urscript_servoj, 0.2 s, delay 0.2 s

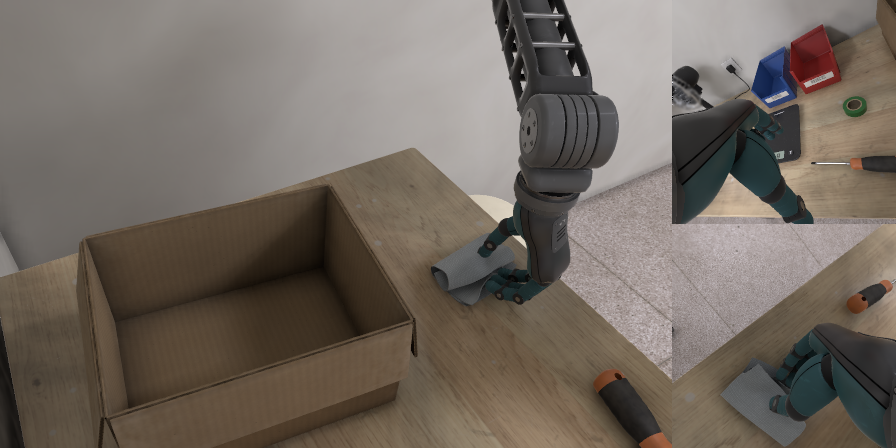R joints -7 67 -23 121 -125 77 134, 315 -374 36, -6 -57 -82, 7 82 -57, 22, tips 15 28 125, 21 65 125, 4 65 126, -12 64 122. L joints 17 -6 -52 122 -21 -113 41, 385 -54 224, 0 0 -100, -100 0 0, 96, tips 15 12 123, 21 -106 124, 4 -106 125, -13 -107 122. Torso joints 412. Base. Camera 844 -250 554, -59 -43 -68, -62 78 5
servoj([-0.1228, 1.1691, -0.4073, 2.1171, -2.1750, 1.3446, 2.3301]) # right
rq_move(197) # right
set_thumb([0.015, 0.028, 0.125]) # right
set_index([0.021, 0.065, 0.125]) # right
set_middle([0.004, 0.065, 0.126]) # right
set_ring([-0.012, 0.064, 0.122]) # right
servoj([0.2961, -0.1027, -0.9114, 2.1352, -0.3654, -1.9682, 0.7222]) # left
rq_move(0) # left
set_thumb([0.015, 0.012, 0.123]) # left
set_index([0.021, -0.106, 0.124]) # left
set_middle([0.004, -0.106, 0.125]) # left
set_ring([-0.013, -0.107, 0.122]) # left
set_torso([0.412])
set_base([0.000, 0.000, 0.0000])

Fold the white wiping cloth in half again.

servoj([-0.2029, 1.2454, -0.3230, 2.1195, -2.0358, 1.2346, 2.2758]) # right
rq_move(166) # right
set_thumb([0.015, 0.022, 0.124]) # right
set_index([0.021, 0.072, 0.125]) # right
set_middle([0.004, 0.072, 0.126]) # right
set_ring([-0.012, 0.072, 0.122]) # right
servoj([0.2962, -0.1037, -0.9122, 2.1340, -0.3658, -1.9679, 0.7232]) # left
